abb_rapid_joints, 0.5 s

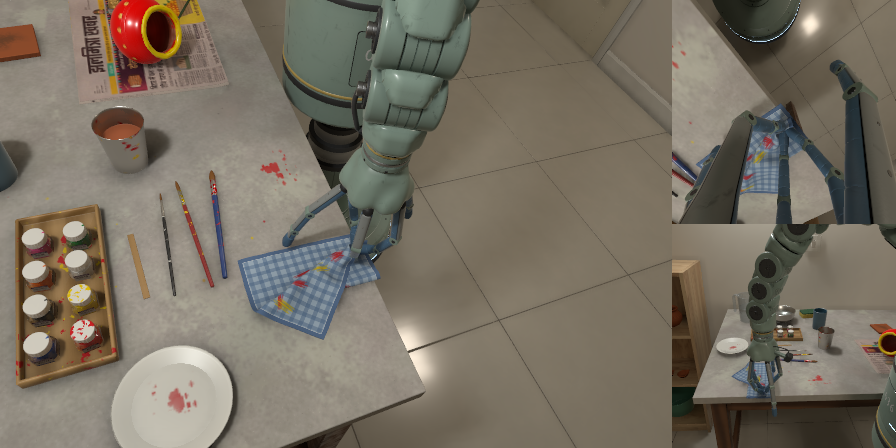R joints 26 19 -4 23 8 11 -25, 469 -179 781, 0 0 -100, 100 -2 0, 0, tips 0 -6 192, 103 -33 189, 4 6 192, -3 5 192, -103 -33 189. Torso joints 146. Camera 795 -426 1368, -51 31 -80, 36 92 13
MoveAbsJ [25.7,19.1,-3.9,22.5,7.8,10.9,-24.8], vmax, fine, tool0;
g_MoveTo 0.5;
Set_thumb [0.0,-6.5,191.6];
Set_index [102.8,-33.4,189.2];
Set_middle [4.2,5.7,192.1];
Set_ring [-3.4,4.7,192.3];
Set_little [-102.7,-33.4,189.5];
Set_torso [146.2];

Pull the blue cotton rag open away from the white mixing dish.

MoveAbsJ [25.7,19.4,-4.0,22.1,7.8,11.1,-24.5], vmax, fine, tool0;
g_MoveTo 18.8;
Set_thumb [0.0,15.9,180.1];
Set_index [103.6,-34.0,189.3];
Set_middle [-8.6,-12.0,182.3];
Set_ring [9.6,-13.3,181.7];
Set_little [-102.4,-33.2,189.6];
